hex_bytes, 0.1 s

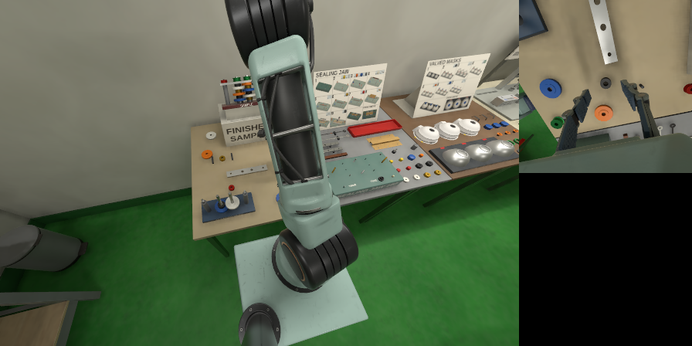R 89 629 487, 0 100 -1, -23 1 97, 70. Base. Camera 704, 0 83 56, 100 0 0

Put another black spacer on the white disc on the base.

7F880585F800800800A76800800800
